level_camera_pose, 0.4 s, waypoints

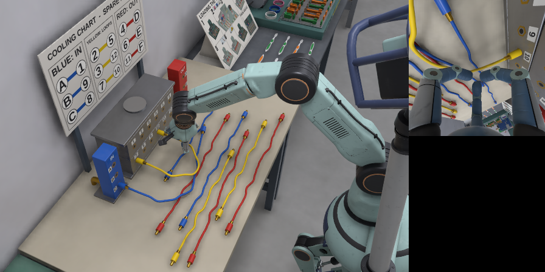R -86 1069 1006, -8 94 34, -20 -35 92, 14, tips 0 -17 130, 12 7 129, -12 7 129. Base. Camera 2014, -1 72 69, 100 1 0
R479767502492594534480465592014t500500500i500500500m500500500 B500500500

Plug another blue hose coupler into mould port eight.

R497772527507594534519466592019t500499502i503501503m496502503
